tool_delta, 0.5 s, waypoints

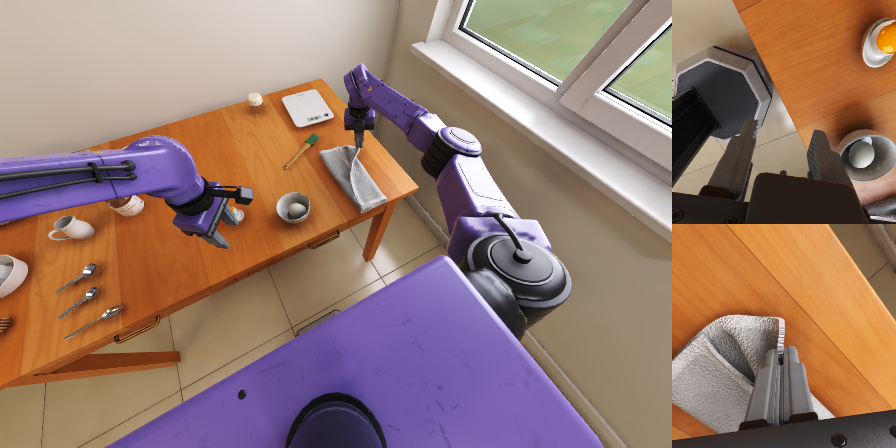R 83 568 641, 9 100 1, 99 -9 -7, 3. L -245 447 222, 0 100 0, 13 0 99, 47. Camera 1389, 0 88 48, 100 0 0

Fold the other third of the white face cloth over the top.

R479407477481503460497 L500500500500500500500
